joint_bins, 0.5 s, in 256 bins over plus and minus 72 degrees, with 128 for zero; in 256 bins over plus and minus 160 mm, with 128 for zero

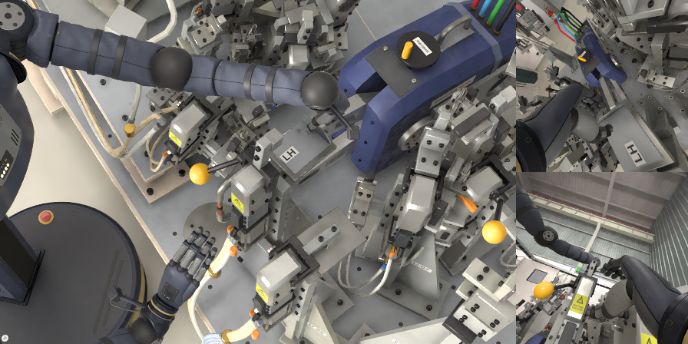R joints 36 41 -73 86 -147 -57 -154, 502 -43 671, 37 92 -9, 13 4 99, 76, tips 15 1 124, 21 92 125, 4 93 125, -12 93 121, -28 94 107. L joints 73 5 -19 35 -2 -101 50, 706 269 699, -31 -12 -94, -58 -76 28, 36, tips 15 -21 124, 21 -72 125, 4 -72 125, -13 -73 121, -28 -75 110. Torso joints 755. Camera 694 -549 2157, -6 42 -91, 98 19 2

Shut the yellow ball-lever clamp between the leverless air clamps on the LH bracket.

126 114 126 121 126 138 121 202 128 128 128 128 128 128 128 128 128 128 128 128 128 128 128 119 140 131 170 132 120 114 97 128 128 128 128 128 128 128 128 128 128 128 128 128 128 128 128
